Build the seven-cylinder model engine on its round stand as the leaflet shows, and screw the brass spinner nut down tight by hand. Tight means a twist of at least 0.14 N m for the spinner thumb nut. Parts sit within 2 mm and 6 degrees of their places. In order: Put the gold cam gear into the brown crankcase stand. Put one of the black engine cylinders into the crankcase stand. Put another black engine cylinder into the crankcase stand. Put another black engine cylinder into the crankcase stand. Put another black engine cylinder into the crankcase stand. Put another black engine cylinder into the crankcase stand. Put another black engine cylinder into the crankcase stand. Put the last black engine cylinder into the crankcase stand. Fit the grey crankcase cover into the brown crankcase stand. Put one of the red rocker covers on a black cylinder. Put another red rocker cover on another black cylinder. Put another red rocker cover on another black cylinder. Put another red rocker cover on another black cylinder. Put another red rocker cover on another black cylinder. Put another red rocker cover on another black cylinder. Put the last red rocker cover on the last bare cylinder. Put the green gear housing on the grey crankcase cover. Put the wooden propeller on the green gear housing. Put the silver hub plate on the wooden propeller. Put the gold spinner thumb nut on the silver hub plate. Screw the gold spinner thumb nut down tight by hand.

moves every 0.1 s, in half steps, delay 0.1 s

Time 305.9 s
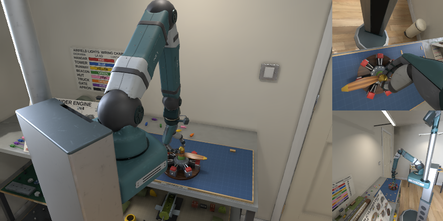C527 R515665476559580513422560482019t514529624i523562625m507565625e497521453

R504502515500612500500t503510498
R509502514500616500500
R512502511500618500500
R514502507500618500500
R515502506502620499500
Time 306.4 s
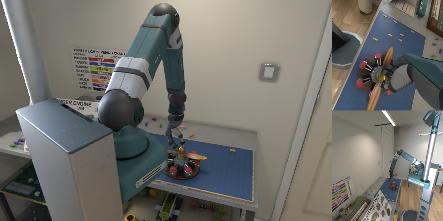C527 R516664478543580457443560556019t514529624i524562625m507565625e499524454

R517502502500622500500
R517502499500622500500
R516502495500624500500
R515502490500624500500
R514504489500624500500
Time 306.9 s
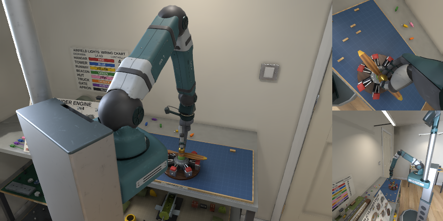C527 R518664478483580442523560577019t514530624i524562625m507565626e505525452

R511504486500622500500
R509502482500620500500t505509498m499494499
R503502482498618501500
R500504482498616501500
R496504483498614501500
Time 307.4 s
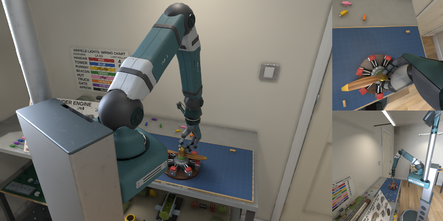C527 R519664477441580487578560518019t514530624i524562625m506565626e510523448

R493504482500614500500
R490504485500612500500
R488504489498608501500
R488504492498604501500
R486504493498604501500
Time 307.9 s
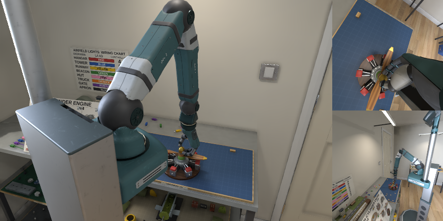C527 R519665475453580537563560451019t516530624i524562625m506565626e509521446

R485502497500602500500
R484502500500602500500
R486504501500596500500
R490504503500580500500t501509498i499496499
R493502504500558500500
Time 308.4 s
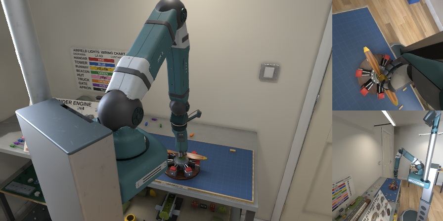C527 R517665474503580560496560420019t516530624i524562625m506564626e504520448

R498502504500530500500
hold
R501502504500502500500
hold
hold
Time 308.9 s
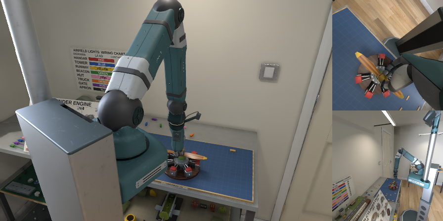C527 R517665474515580558480560423018t515530624i524562625m506565626e502519449

Rt501507498i500498499m500496498
R503500503500496500500t500502500i500499500m500499500
R504500502500480500500t500499500i500501500m500501500
R507500502500460500500t500496500i500503500m500503500
R511500501500434500500t500494500i500505500m500505500
R513500503500412500500t500493500i500508500m500507500
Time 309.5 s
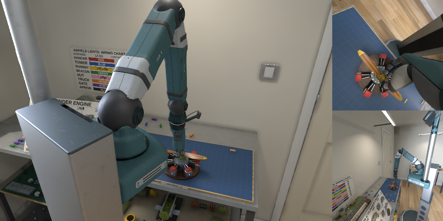C527 R517664474507580559490560420021t515528624i524564625m506566626e503519449

R514500504502402499500t500496500i500508500m500504499
R512500505502400499500i500505500
R511500507500398500500i500501501
R509500508500396500500
R509500511500392500500
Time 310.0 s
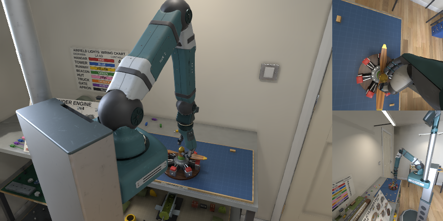C527 R518664475465580549546560435034t515523624i524573625m506571625e508520446

R506500513500392500500i500499500
R504500515500390500500
R501500514500386500500
R497498515500384500500
R494500515500384500500
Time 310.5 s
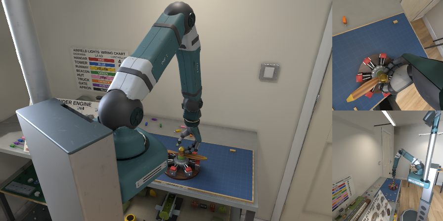C527 R519664476440580493579560508034t515522624i524571626m506572625e510523447

R490500513500382500500
R488500510500380500500
R487498506500378500500
R485500504500376500500
R484500503500378500500
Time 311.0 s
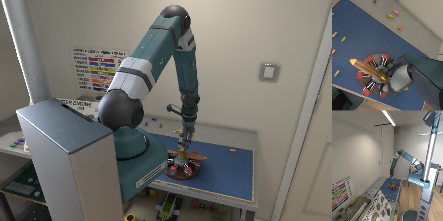C527 R518664478476580445532560573034t515522624i524571626m506572625e507525451

R483500498500378500500
R485500494500378500500
R487500490500380500500
R490498490500382500500
R490498488500382500500
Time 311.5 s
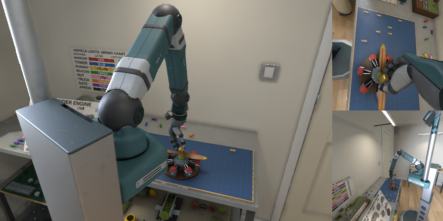C527 R516664477537580453451560563034t515522624i524571626m506572625e500524454

R494500487500384500500
R497500484500386500500
R500500484500390500500
R503500485500392500500
R505500488498394501500
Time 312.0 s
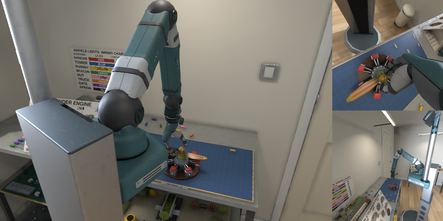C527 R516664476560580507421560491034t515522624i524571626m506572625e497521453

R507500489498398501500
R508500491500416500500
R506500495500440500500
R503498497500468500500
hold
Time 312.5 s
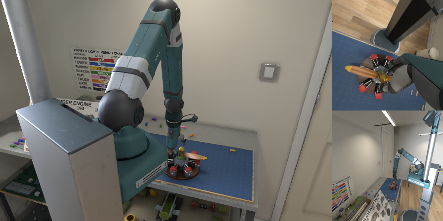C527 R516664475538580547450560438034t515522624i524571626m506572625e499520451

R500500500
hold
Rt500506500i500493500m500494500
R500502500t500512500i500487500m500488500
Rt500512500m500488500
R500502500t500505500i500498499m501500500
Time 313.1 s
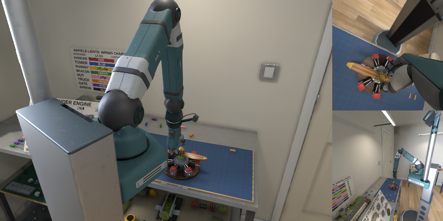C527 R516664475535580549453560435024t515527625i524566626m506567625e499520450

R503504503500504500500t500502499i499497499m500498499
R501504504500520500500t501507497i499496498m500497497
R498502507500540500500m500495498
R495502509502568499500
R495502512502590499500
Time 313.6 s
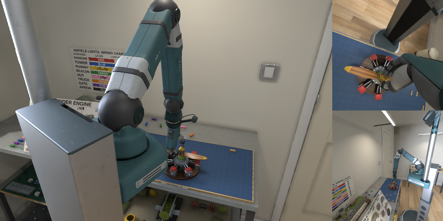C527 R516665475541580543445560442020t514529624i524562625m506566625e499520451

R495502517500604500500
R498502517500608500500
R501502517500610500500
R505502516502614499500
R509502514502616499500
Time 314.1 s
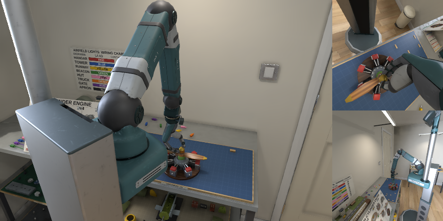C527 R515665476560580496420560505020t514529624i524562625m507566625e497522454

R512502511500618500500
R513502510500620500500
R516502507500622500500
R518502503500624500500
R517502499500624500500
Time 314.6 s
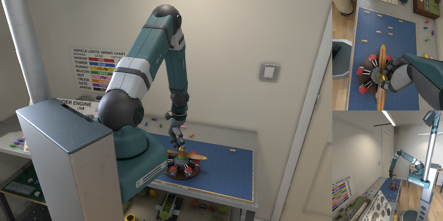C527 R516665478527580446464560571020t514529624i524562625m507566625e501525454

R518502493500624500500
R518502490500624500500t503507498
R515502487500622500500
R511502486500622500500
R509502482500622500500
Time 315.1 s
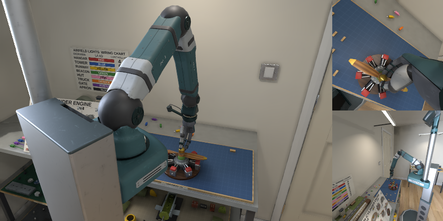C527 R518665478466580451546560566020t515529624i524562625m507566625e508525451

R505502481498620501500
R500502482498618501500
R498502481498616501500
R493502482498614501500
R490502485498610501500
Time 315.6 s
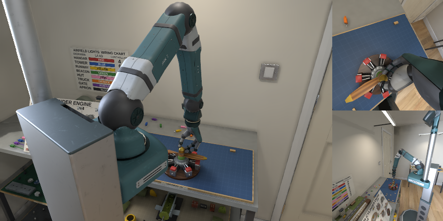C527 R519665476440580505580560494020t515529624i524562625m507566625e511523447

R489502486500608500500
R486502489500606500500t500506499m500495499
R485502491498604501500
R483502495498604501500
R483504498498602501500
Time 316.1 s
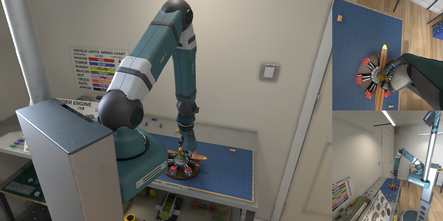C527 R518665474469580552542560432020t515529624i524562625m507566626e508520447

R484502500500598500500
R487502503500580500500
R491502505500558500500
R495502504500532500500
hold
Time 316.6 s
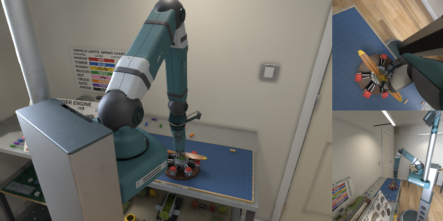C527 R517665474512580559484560422020t515529624i524562625m507566626e503520449

hold
hold
R500500503t501503499i500498499m500498499
R500498503500496500500t500501500i500501500m500499500
R503498503500482500500t500498500i500502500m500502500
R507500502500462500500t500495500i500504500m500504500
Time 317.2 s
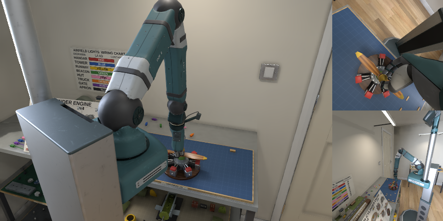C527 R517665474513580558482560422021t515529624i525563625m507567626e502520449

R510500502500434500500t500492500i500508500m500506500
R511500501500412500500t500495500i499508500
R513500503500402500500i499505500m499502499
R512500505500400500500
R512500508500398500500i500499500m500499500
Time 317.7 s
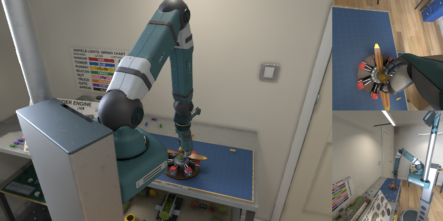C527 R518665475479580556528560425035t515523624i524572625m507572626e506520447

R509500508500396500500
R509500511502394499500
R505500512500392500500
R503500513500390500500
R501500514500388500500
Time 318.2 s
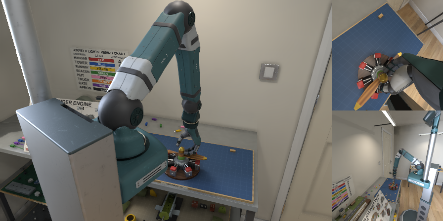C527 R518665476441580511578560484034t515522624i524571625m507571626e510522446

R497498515500384500500
R494498515500382500500
R490500513500382500500
R489500512500380500500
R486500509500378500500
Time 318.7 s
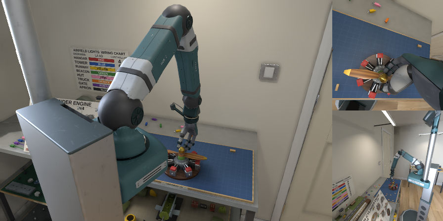C527 R518665477459580455554561559034t515522624i524571625m507571626e509525450

R485500504500378500500
R484500500500378500500
R485500497500378500500
R485500494500378500500
R485500491500380500500
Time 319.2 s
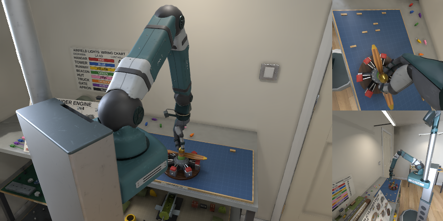C527 R517665477520580443473560575034t515522624i524571625m507571626e503525453

R488498489500382500500
R491498486500382500500
R494500487500384500500
R497500487500386500500
R501500486500388500500
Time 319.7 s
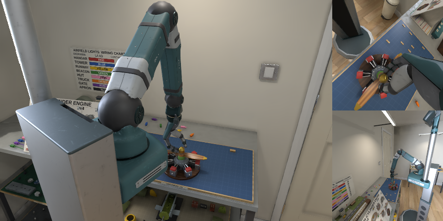C527 R516665476559580489422560515034t515522624i524571625m507571626e497523454

R503500485500392500500
R506500485498394501500
R505500488498398501500
R506500492500418500500
R506498495500442500500
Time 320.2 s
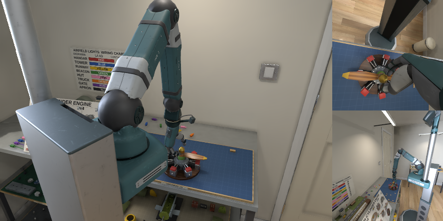C527 R516665475544580541441560446034t515522624i524571625m507571626e498520452

R503498497500468500500
hold
hold
hold
R500502500t500511500i500488500m500487500
R500504500
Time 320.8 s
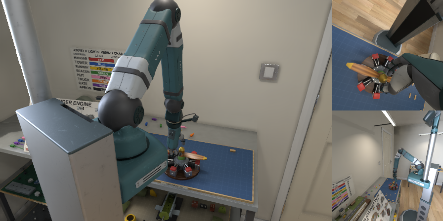C527 R516664475535580549453560435034t515522624i524571625m507571626e499520450

R500504500t500511500i500491500m500494499
R503504503500502500500t501500500i500499500m499497499
R501504504500518500500t501504499i499498499m499495498
R498502507500540500500t501506498i499497499m499494498
R496502511502568499500
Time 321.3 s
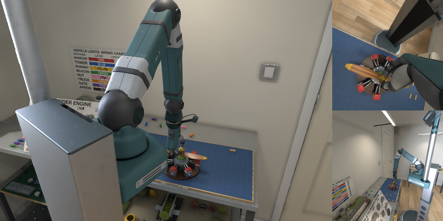C527 R516665474537580547450560437020t515528625i524562626m506564626e499520451

R496502514502592499500
R497502515500604500500
R498502517500608500500
R503502516500612500500
R505502516502614499500
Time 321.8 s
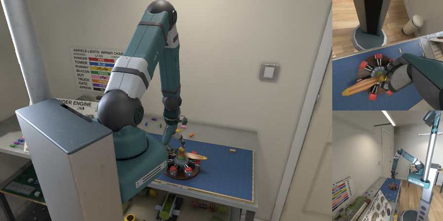C527 R515665476559580508421560489019t514529624i524561626m506565626e497522453

R510502515502616499500
R513502513500618500500
R515504509500620500500
R518504506500622500500
R517502502500624500500
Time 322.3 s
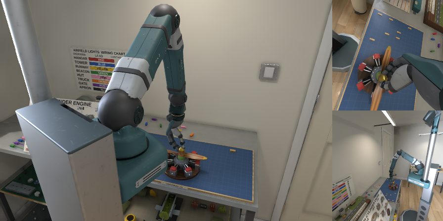C527 R516665478538580453449560561019t514529624i524561626m506565626e500525454

R519502498500624500500
R518502493500624500500
R517502489500624500500
R514502486500624500500
R512504483500624500500
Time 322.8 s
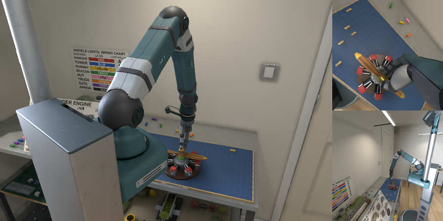C527 R518665478477580444530560574019t514529624i524561626m506565626e507526452

R508504481500622500500
R505502481498620501500
R499502480498616501500
R496502480498616501500
R492504481498614501500
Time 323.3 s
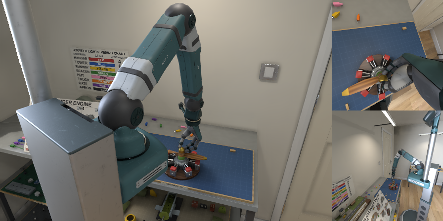C527 R519665477441580493579560510019t514529624i524561626m506565626e511523447

R490504482498612501500
R486504483498608501500
R483504486498606501500
R481504490498604501500
R482504494498604501500
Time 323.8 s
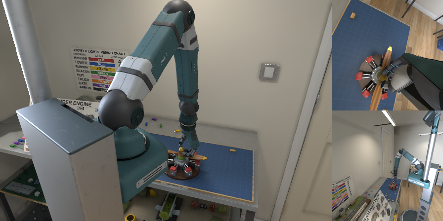C527 R519665475460580545554560441019t514529624i524560625m506566626e509521446

R481504495498602501500
R479504499498598501500
R483502504498580501500
R491502505500558500500
R495502504500532500500
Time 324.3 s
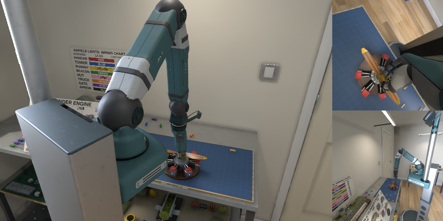C527 R517665474506580560492560420019t514529624i524561626m506565626e503520449

R497502505500514500500
hold
hold
Rt502504499m500496499
R501500504500496500500t501502500i500499500m500499500
R501498504500480500500t500499500i500501500m500501500
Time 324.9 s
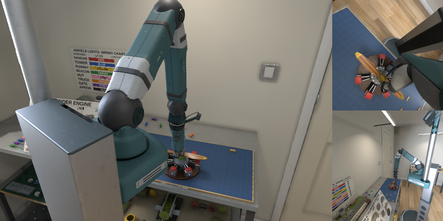C527 R517665474515580558480560422019t513529624i524561626m506565626e502520449

R505500503502458499500t500497500i500503500m500503500
R508500504502432499500t500494500i500505500m500505500
R511500504500410500500t501492500i500512499m500509499
R512500505500398500500t501494500i500513499m500507499
R511500507500394500500t501497500i499509499m500503499
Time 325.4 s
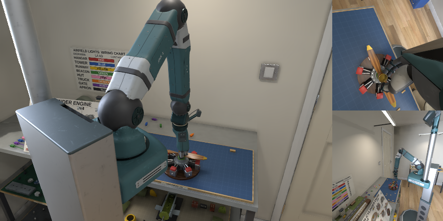C527 R517665475488580559516560422031t514523624i524568626m506570626e505520448

R509498508500392500500i499502500
R509498508500392500500i500498500
R507500512500388500500
R505500512500386500500i500498500
R503500513500384500500
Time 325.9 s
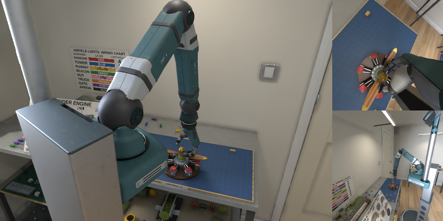C527 R518665476445580524573560468039t515520624i524574625m506574625e510521446

R500498513500382500500
R496498514500380500500
R493498514503380497500
R489500509512384490500
R487500503523392478500
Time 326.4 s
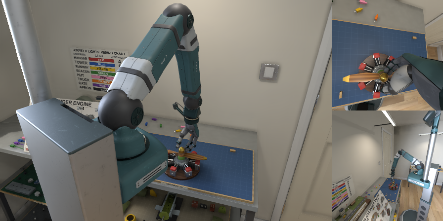C527 R518664477451580465565560547038t515520624i524573625m506574625e509524449

R486500496541404461500
R485502491555416447500
R484506487559428439500
R484510487551442443500
R490510490534464459500
